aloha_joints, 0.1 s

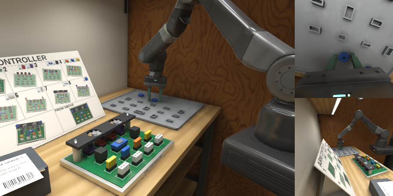R joints 0 63 65 0 52 -131, 675 -62 19, 0 0 -100, 75 66 0, 45. Torso joints 486. Base. Camera -105 638 375, 73 -61 -32, -63 -78 4
[-0.004, 1.103, 1.133, 0.005, 0.904, -2.291, 0.41, 0.486, 0.000, 0.000, 0.000]

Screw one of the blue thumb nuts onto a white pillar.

[-0.003, 1.103, 1.133, 0.005, 0.905, -2.292, 0.06, 0.486, 0.000, 0.000, 0.000]
